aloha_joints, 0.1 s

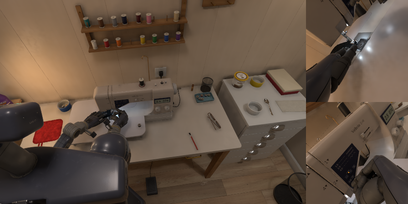R joints 23 -21 -34 115 -63 -30 134, 488 -167 912, 90 36 -24, 37 -93 -1, 0, tips 21 44 80, 17 47 124, 6 43 74, -10 40 66, -22 38 60. L joints 3 10 -39 102 -3 -64 8, 459 -20 798, 17 -3 -98, -86 48 -17, 29, tips 56 -104 74, 27 -143 97, 4 -153 103, -18 -145 98, -40 -123 85. Torso joints 543. Base. Camera -173 -343 1749, 64 -5 -77, -12 -99 -4
[0.058, 0.169, -0.681, 1.780, -0.051, -1.108, 0.136, 0.30, 0.056, -0.104, 0.074, 0.027, -0.143, 0.097, 0.004, -0.153, 0.103, -0.018, -0.145, 0.098, -0.040, -0.123, 0.085, 0.409, -0.364, -0.600, 2.012, -1.107, -0.525, 2.344, 0.00, 0.021, 0.044, 0.080, 0.017, 0.047, 0.124, 0.006, 0.043, 0.074, -0.010, 0.040, 0.066, -0.022, 0.038, 0.060, 0.543, 0.000, 0.000, 0.000]

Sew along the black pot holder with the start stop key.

[0.050, 0.193, -0.680, 1.796, -0.040, -1.154, 0.143, 0.28, 0.056, -0.104, 0.074, 0.027, -0.141, 0.100, 0.004, -0.152, 0.104, -0.018, -0.145, 0.098, -0.040, -0.122, 0.085, 0.409, -0.366, -0.600, 2.013, -1.107, -0.525, 2.344, 0.00, 0.022, 0.044, 0.080, 0.017, 0.048, 0.124, 0.006, 0.043, 0.074, -0.010, 0.040, 0.067, -0.022, 0.039, 0.059, 0.543, 0.000, 0.000, 0.000]
